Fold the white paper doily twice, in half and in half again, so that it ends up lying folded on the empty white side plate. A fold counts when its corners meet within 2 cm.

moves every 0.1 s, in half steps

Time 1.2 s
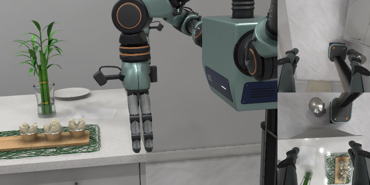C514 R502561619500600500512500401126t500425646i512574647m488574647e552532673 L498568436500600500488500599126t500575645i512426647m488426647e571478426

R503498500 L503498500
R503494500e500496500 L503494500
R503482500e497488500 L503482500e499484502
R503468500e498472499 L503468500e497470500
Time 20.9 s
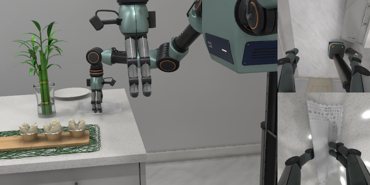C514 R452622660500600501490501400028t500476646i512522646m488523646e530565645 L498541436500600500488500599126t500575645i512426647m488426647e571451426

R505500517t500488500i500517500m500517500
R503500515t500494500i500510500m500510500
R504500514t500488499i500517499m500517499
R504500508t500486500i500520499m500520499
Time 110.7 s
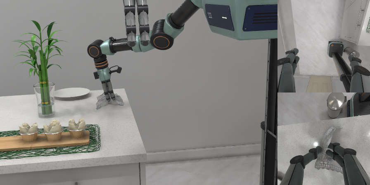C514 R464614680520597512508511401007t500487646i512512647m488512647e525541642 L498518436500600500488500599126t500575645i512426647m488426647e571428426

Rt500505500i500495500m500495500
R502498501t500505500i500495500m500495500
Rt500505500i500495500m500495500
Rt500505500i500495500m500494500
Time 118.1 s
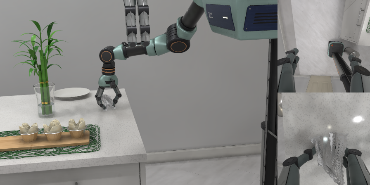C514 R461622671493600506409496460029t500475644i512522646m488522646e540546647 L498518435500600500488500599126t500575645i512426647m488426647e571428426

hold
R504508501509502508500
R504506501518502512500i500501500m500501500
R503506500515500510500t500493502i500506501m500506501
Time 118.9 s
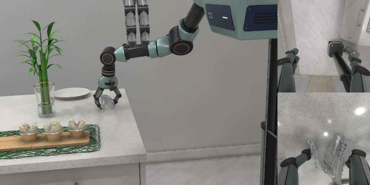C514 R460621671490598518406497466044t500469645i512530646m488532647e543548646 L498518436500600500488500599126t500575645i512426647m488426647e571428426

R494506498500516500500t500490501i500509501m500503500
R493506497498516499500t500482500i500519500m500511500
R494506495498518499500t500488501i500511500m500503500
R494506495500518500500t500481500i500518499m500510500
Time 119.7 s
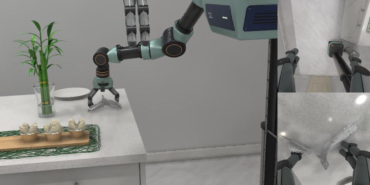C514 R456622669495598519401497489097t500437644i512553646m488550647e535549641 L498518435500600500488500599126t500575645i512426647m488426647e571428426

R494504498500516500500t500479496i500516500m500518500
R496504499t500481495i500519499
Rt500490498i500518498m500510499
Rt500499500i500511498
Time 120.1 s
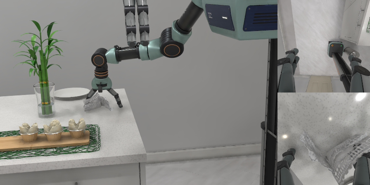C514 R455623669496598519400497495126t500418640i512574645m488567647e533549639 L498518436500600500488500599126t500575645i512426647m488426647e571428426

Rt500510505
Rt500512505i500501500
R501498498t500512504i500497501
Rt500512503i500492502
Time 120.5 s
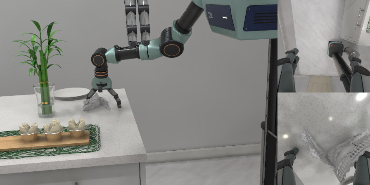C514 R456622669497598520400498495126t500425644i512576645m488568646e533549639 L499518436500600500488500599126t500575645i512426647m488426647e571428426

Rt500511503i500492502
Rt500511503i500494501
hold
Rt500510502
Rt500509502i500499500
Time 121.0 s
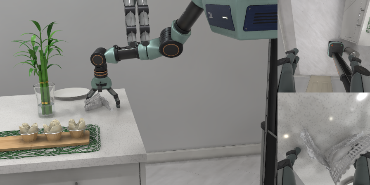C514 R455622669498598520400499495121t500430645i512569646m488568646e532549639 L498518436500600500488500599126t500575645i512426647m488426647e571428426

R500502500499500502500t500505502i500499500m500499500
R496500499500502497500
R490496497500504490500t500505500i500496500m500496500
R488492493499512482500i500494500m500495500
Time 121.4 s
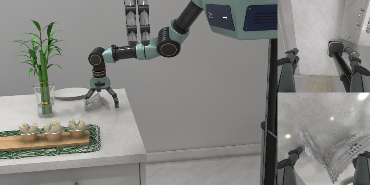C514 R454621669502598519400502497114t500435646i512567646m488566647e528548637 L498518436500600500488500599126t500575645i512426647m488426647e571428426

R486490489499520479500t500505499i500492500m500492500
R487494484500528484500t500507500m500495500
R488500483501534493500t500508500i500493501m500495500
R493506487502528504500t500507500i500493501m500495500
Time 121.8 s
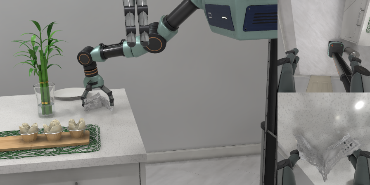C514 R451620666515597517402512516098t500443646i512556646m488559646e515542631 L498518435500600500488500599126t500575645i512426647m488426647e571428426

R499510492503520513500t500505500i500495500m500495500
R504514495503512518500t500499500m500495500
R506514499505504519500t500499500m500495500
R506510499503500513500t500501499
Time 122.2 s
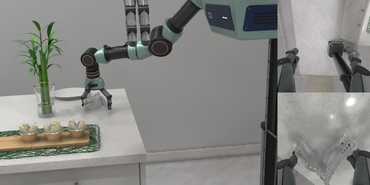C514 R450622665504598519403499525090t500445646i512551646m488553646e523547633 L499518436500600500488500599126t500575645i512426647m488426647e571428426

Rt500499500i500497501m500499500
Rt500500501i500496500m500499500
Rm500499500
Rt500501500i500497500
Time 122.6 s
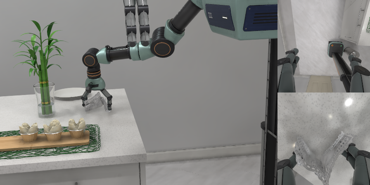C514 R450622665503598519403498525088t500445646i512549646m488551646e524548633 L498518435500600500488500599126t500575645i512426647m488426647e571428426

R506506499500500503500t500502500m500498500
R505504497500506503500
R506504492500518503500t500502500i500498500
R506504487500528503500i500498500m500499500
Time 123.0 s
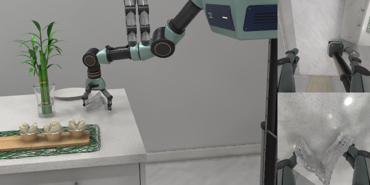C514 R451621665503598519405497530085t500447645i512547646m488550646e524548633 L498518436500600500488500599126t500575645i512426647m488426647e571428426

R505504484500532503500m500499500
R504504483499532502500t500501500i500498500m500498500
R505504484500532500500
R504504485502532501500t500502500
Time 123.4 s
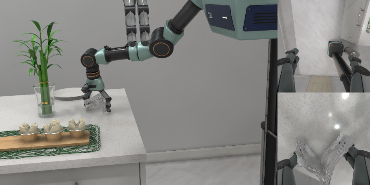C514 R452622662508598518414497551082t500448645i512547646m488548646e522548631 L498518436500600500488500599126t500575645i512426647m488426647e571428426

R504504488502530501500i500498500
R503500490499526502500
R503492493t500499500i500502500m500502500
R503476497496506505500t500495500i500508500m500506500
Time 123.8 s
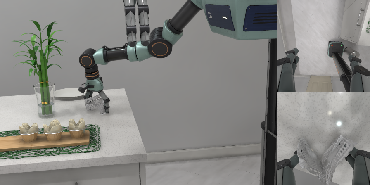C514 R452621660510598517424497565080t500449645i512546646m488548646e522548630 L498518436500600500488500599126t500575645i512426647m488426647e571428426

R502454501488504508500t500492500i500512500m500510500
R505434504480506512500m500508500
R506416505476508517500i500506500
R509422508474508520500t500502500i500499500m500498500
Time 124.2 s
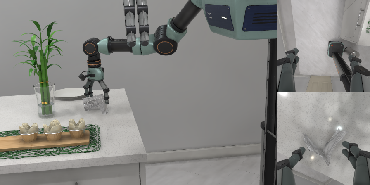C514 R452608660502600505427498569098t500442645i512557646m488557647e529545641 L498518436500600500488500599126t500575645i512426647m488426647e571428426

R518454512474506523500
R525476517474506525500t500506500i500494500m500495500
R528486520473506527500t500503500i500499500m500499500
R528490520473506527500
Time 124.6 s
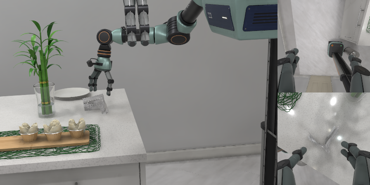C514 R456602662484598487430498572089t500446645i512553646m488554646e544537656 L498518436500600500488500599126t500575645i512426647m488426647e571428426

R529492521475506528500t500502500i500495500m500495500
R531494520475506528500t500508500
R531498520475506528500t500503500i500494500m500495500
R529502521475508528500t500509500i500494500m500495500
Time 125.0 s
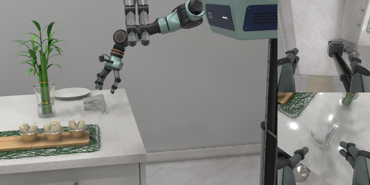C514 R461601666464589471434498575080t500451645i512549646m488549646e556522668 L498518436500600500488500599126t500575645i512426647m488426647e571428426

R528506523475508528500i500494500m500495500
R526508521475508528500t500508500i500494500m500489500
R525512520476508527500t500506500i500495500m500495500
R525516517476506527500i500495500m500495500
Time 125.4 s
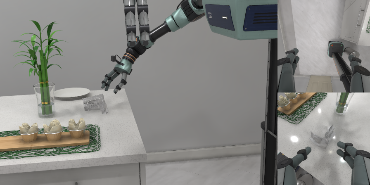C514 R466602669448575460438498578067t500458645i512543646m488542646e561518670 L498518436500600500488500599126t500575645i512426647m488426647e571428426

R523518516475506528500t500504500i500495500m500495500
R520514511480506525500t500504500i500495500
R510506503i500495500m500495500
R504500498497500503500t500501500i500499500m500499500
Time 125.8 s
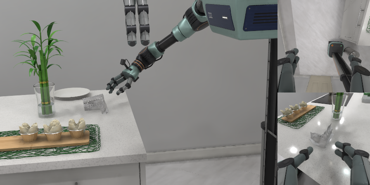C514 R470606672434558453442499581056t500464645i512537646m488537646e565527666 L498518436500600500488500599126t500575645i512426647m488426647e571428426

Rt500501500i500498500m500498500
R501498498i500499500m500499500
Ri500498500
R503500500m500499500 L504502498
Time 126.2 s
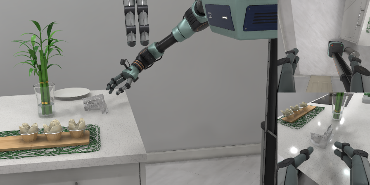C514 R469606672434557452441500581054t500464645i512535646m488535647e564527666 L498518436500600500488500599126t500575645i512426647m488426647e571428426

R503514500e500516500 L504516498e498516499
R504530498e500534500 L504532498e499532502
R501542498e498546499 L503544500e497542500
R501542498e498546499 L501544498e497542500
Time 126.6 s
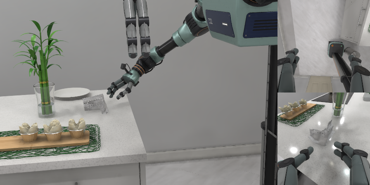C514 R470611672434557452441500581053t500464645i512535646m488535647e564534666 L498523436500600500488500599126t500575645i512426647m488426647e570434426

R501534498e500538503 L501536498e500540503
R501520498e502522504 L504520498e502528504
L504506498
hold
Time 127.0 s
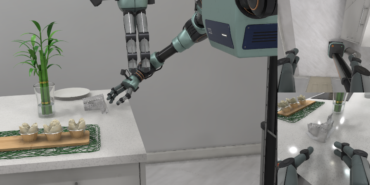C514 R469617672434557452441500581053t500464645i512535646m488535647e564539666 L498530436500600500488500599126t500575645i512426647m488426647e571440426

hold
hold
hold
R484484497494490501500
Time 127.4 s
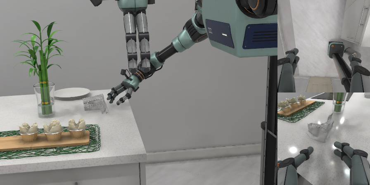C514 R469617672434558452441500581053t500464645i512535646m488535647e564539666 L498530436500600500488500599126t500575645i512426647m488426647e571440426

R465472495490480500500
R459474490490478500500
R467488486490480500500
R475496483492484501500
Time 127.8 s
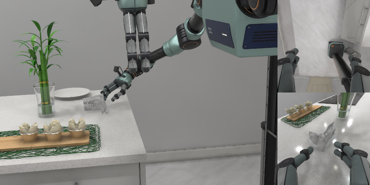C514 R462613671442553439430505572053t500464645i512534646m488535647e550546660 L498530436500600500488500599126t500575645i512426647m488426647e571440426

R477498484494486501500
R479498481496486499500t500504500i500496500m500496500
R483502476496490499500t500505500i500495500m500495500
R486508479t500508500i500492500m500491500
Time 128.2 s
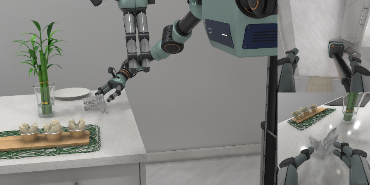C514 R457614666448550431424509564048t500467645i512532646m488532647e535548653 L498530436500600500488500599126t500575645i512426647m488426647e571440426

R493506487t500501500i500499500m500499500
R499502494t500503500i500497500m500497500
R501500498t500506500i500494500m500494500
Rt500512500i500488500m500488500
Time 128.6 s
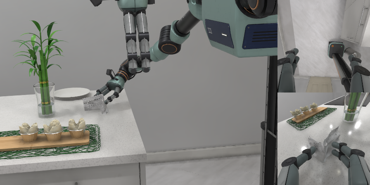C514 R456615665448551431424509564038t500472645i512527646m488527647e533548652 L498530436500600500488500599126t500575645i512426647m488426647e571440426

Rt500503500i500499500m500499500
Rt500503499i500497499m500497499
R501496498t500503500i500497500m500496500
Rt500510500i500489500m500489500
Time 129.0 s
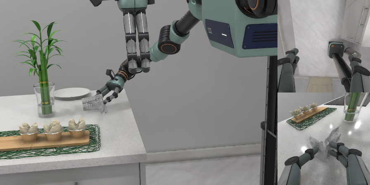C514 R456615665448551431424509564026t500478645i512522646m488521646e533548652 L498530436500600500488500599126t500575645i512426647m488426647e571440426

Rt500502500i500499500m500499500
Rt500503499i500498499m500498499
Rt500503499i500498499m500498499
hold
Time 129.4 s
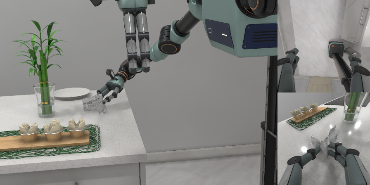C514 R456615665448551431424509564016t500484645i512517646m488517646e533548652 L498530436500600500488500599126t500575645i512426647m488426647e571440426

Rm500497500
hold
hold
hold
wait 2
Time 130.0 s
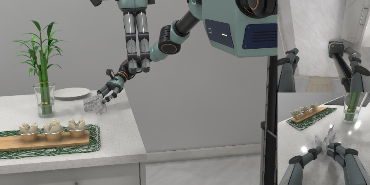C514 R456615665448551431424509564010t500486644i512514645m488514646e533548652 L498530436500600500488500599126t500575645i512426647m488426647e571440426

R503496497
hold
hold
hold
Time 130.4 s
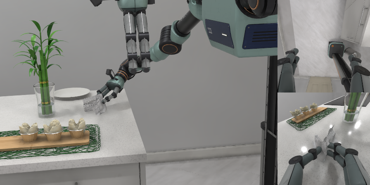C514 R456615665448551431424509564010t500486644i512514645m488514646e533548652 L498530436500600500488500599126t500575645i512426647m488426647e571440426

R503488497e493488497 L503488500e497488500
R503472497e493472497 L503472500e497472500
R504456498e500460500 L504458498e499460502
R504450498e506458502 L504452498e497456503
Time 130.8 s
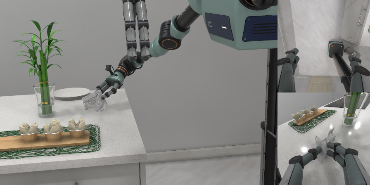C514 R456609665448551431424509564010t500486644i512514645m488514646e533543652 L498523436500600500488500599126t500575645i512426647m488426647e571435426

R504450498e502456501 L504454498e497454503
R504462498e491460495 L504464498e494462501
R501480498e488476496 L503482500
L501496498
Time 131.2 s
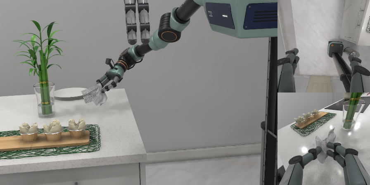C514 R456603664448551431424509564010t500486644i512514645m488514646e533535652 L498518436500600500488500599126t500575645i512426647m488426647e571427426

hold
hold
hold
R507488503513492497500
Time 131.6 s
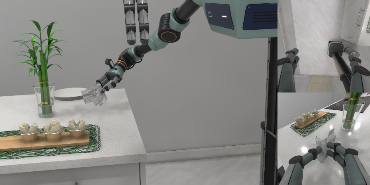C514 R456603665448551432424508564010t500486644i512514645m488514646e533535652 L498518436500600500488500599126t500575645i512426647m488426647e571427426

R512480504525486494500t500502499i500498500m500498499
R515478504531482494500t500503499
R516480505533482494500
R515484507531482494500
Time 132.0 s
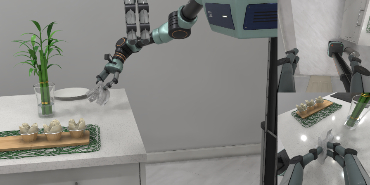C514 R459599666460569440416499554007t500488644i512513646m488513645e543533658 L498517436500600500488500599126t500575645i512426647m488426647e571427426

R516486505531482494500i500499500m500498500
R516488505532482492500t500501500
R518488507532482492500i500499500
R518490507532482492500t500502500i500498500
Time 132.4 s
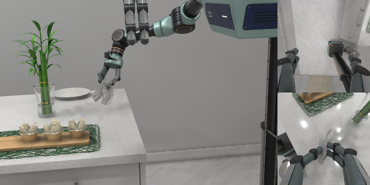C514 R462598668472584453409493541005t500489644i512512646m488511645e548529663 L498518436500600500488500599126t500575645i512426647m488426647e571427426

R521492506531482494500m500499500
R521492506531480494500
R521492506532480492500t500502500i500498500m500498500
R519494505532482492500
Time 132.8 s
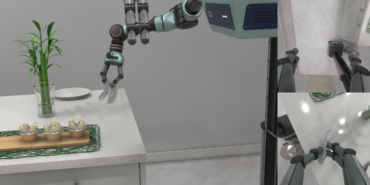C514 R466597670483594471404490526003t500490644i512511646m488511646e551524666 L498517436500600500488500599126t500575645i512426647m488426647e571427426

R519494505532482492500
R519496505532482492500t500502499i500498499m500498499
R522496505532482492500
R522498505531482494500m500498500
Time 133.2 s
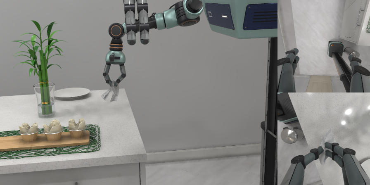C514 R470597672491599492401492510001t500491644i512509645m488509645e552522667 L498518436500600500488500599126t500575645i512426647m488426647e571427426

R522498505531482494500t500502500i500499500
R522498505532482492500
R519498505532482492500
R520500504532482492500i500498500m500498500
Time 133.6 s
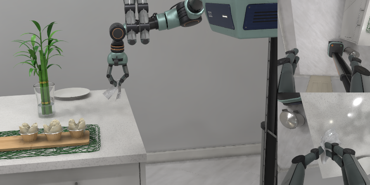C514 R474597674496599515400496495000t500492644i512509645m488509646e554522667 L498517436500600500488500599126t500575645i512426647m488426647e571427426

R520500504531482494500t500502499m500498499
R513498503518490497500
R507498501m500498499
R504498501501500498500
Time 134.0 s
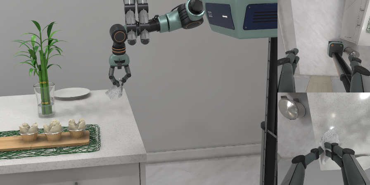C514 R476597675497597525401500489000t500492644i512508646m488508645e555524666 L498517436500600500488500599126t500575645i512426647m488426647e571427426

hold
hold
R493508502497500487500
R486518501493500474500
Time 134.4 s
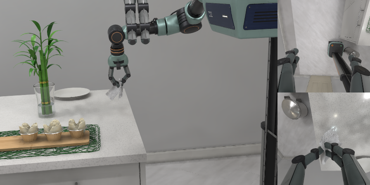C514 R475599676503597524401506488000t500492644i512508646m488508645e554529664 L499517436500600500488500599126t500575645i512426647m488426647e571427426

R478526492491500470500
R474526487492500475500
R476520486495502491500
R478512490495502506500
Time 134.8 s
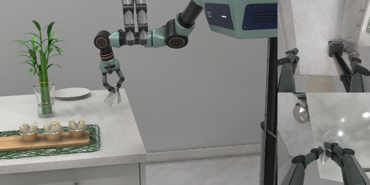C514 R470604673516597518402518489000t500492644i512508646m488508645e540542650 L497518436500600500488500599126t500575645i512426647m488426647e571427426

R479510491495500516500
R478510492492500522500
R475514493493500525500
R472518493493500528500
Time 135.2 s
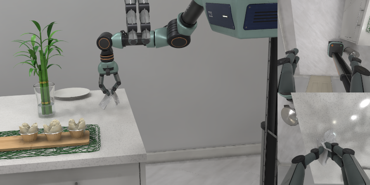C514 R464607672500599513401502488000t500492644i512509646m488508645e541541651 L499517436500600500488500599126t500575645i512426647m488426647e571428426

R472522490495500529500i500498499
R476522491495500529500
R488522493494500521500
R499522494494500513500
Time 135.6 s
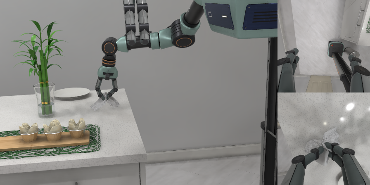C514 R459612670484598509402485488000t500492644i512509646m488509646e546542653 L498518436500600500488500599126t500575645i512426647m488426647e571427426

R503514497
hold
hold
hold
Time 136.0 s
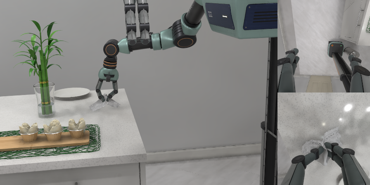C514 R459613670482598509402483488000t500492644i512509646m488509646e547542653 L498517436500600500488500599126t500575645i512426647m488426647e571427426

hold
R504508498498500496500
R507520498496500492500t500501500i500499500m500498500
R504524498496500492500m500499500
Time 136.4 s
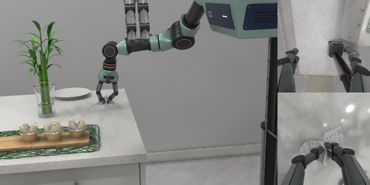C514 R460616670485599507402485489000t500492644i512509646m488509646e545543651 L498517436500600500488500599126t500575645i512426647m488426647e571427426

R504520498498498490500
R504514498498498490500t500499500i500500499m500499500
R503510500498500490500t500497501i500502500m500502500
R503508500496500492500t500495501i500504501m500504501
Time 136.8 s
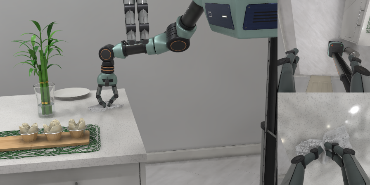C514 R460620670492600504401493488003t500490645i512510646m488510646e540545647 L498518436500600500488500599126t500575645i512426647m488426647e571427426

R501508498497500495500t500495501i500504501m500504500
R501508498495500496500t500495500m500503500
R503508500497500497500t500494500i500504500m500504500
R503506500t500494500i500504500m500504500
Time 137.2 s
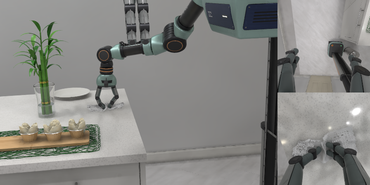C514 R460622669495600501401495488011t500485644i512514646m488514646e537545645 L498517436500600500488500599126t500575645i512426647m488426647e571427426

R503504500500500497500t500492501i500505500m500506500
Rt500488501i500509500m500509500
R502504501500500497500m500509500
Rt500484501i500514500m500512500
